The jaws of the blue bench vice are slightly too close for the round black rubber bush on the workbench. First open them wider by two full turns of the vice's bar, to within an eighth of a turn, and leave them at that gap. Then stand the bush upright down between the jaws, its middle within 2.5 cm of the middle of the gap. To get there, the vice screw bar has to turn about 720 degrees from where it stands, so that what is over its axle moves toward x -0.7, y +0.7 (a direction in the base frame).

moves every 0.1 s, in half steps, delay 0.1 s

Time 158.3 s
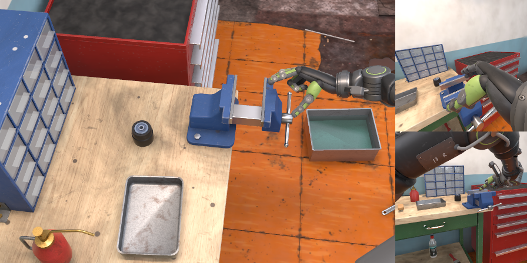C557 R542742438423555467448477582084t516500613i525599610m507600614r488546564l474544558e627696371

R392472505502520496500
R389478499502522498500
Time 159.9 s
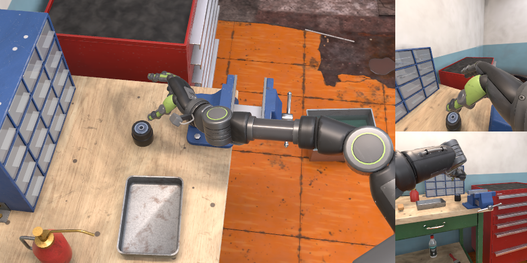C557 R469738433421559518501473596084t516500613i525599610m507600614r488546564l474544558e578711375

hold
R500506496
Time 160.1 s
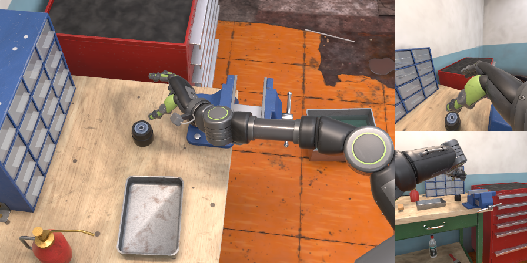C557 R468738433422559518502473596084t516500613i525599610m507600614r488546564l474544558e578711375

R500518496e500514500
R502532498e500528498
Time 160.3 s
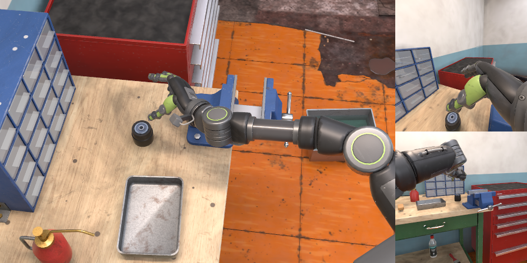C557 R468740432422559518502473596084t516500613i525599610m507600614r488546564l474544558e578712375

R500546498e500542498
R500554498e500546500
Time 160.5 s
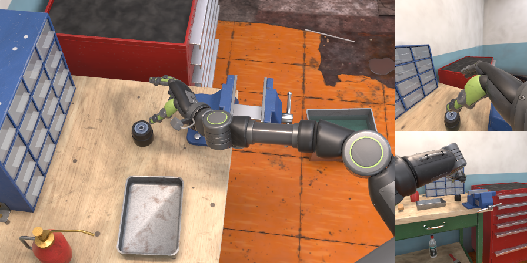C557 R468744433422559518502473596084t516500613i525599610m507600614r488546564l474544558e578716375

R500552498e500546500
R500546498e500544500
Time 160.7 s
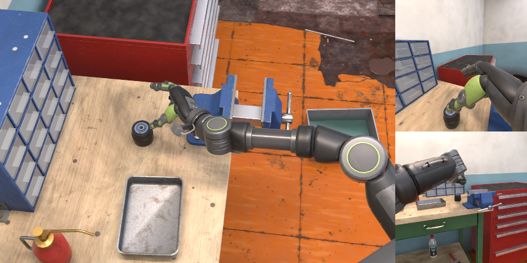C557 R468750433422559518502473596084t516500613i525599610m507600614r488546564l474544558e578722375

R502542496e500542500
R502544496e500542500
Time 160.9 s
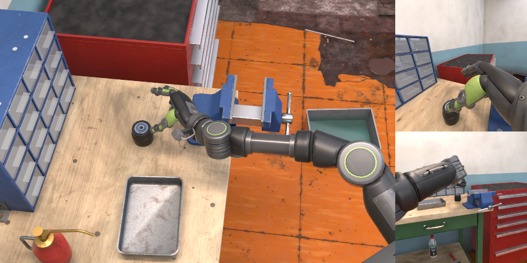C557 R468755433422559518502473596084t516500613i525599610m507600614r488546564l474544558e578726375

R500542498e500542500
R500540498e500540500
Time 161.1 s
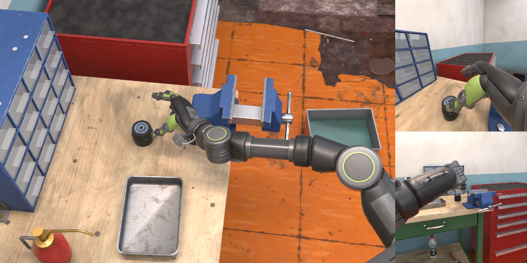C557 R468759433422559518502473596084t516500613i525599610m507600614r488546564l474544558e578731375

R500540498e500538500
R500538498e500536498
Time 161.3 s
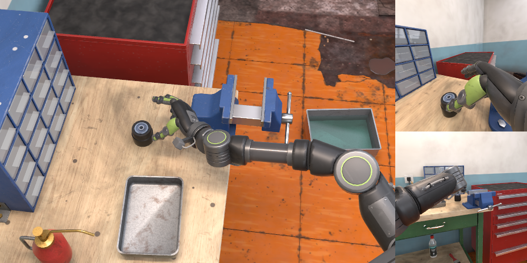C557 R468764433422559518502473596084t516500613i525599610m507600614r488546564l474544558e578735376

R500536498e500536498
R500530496e502536498
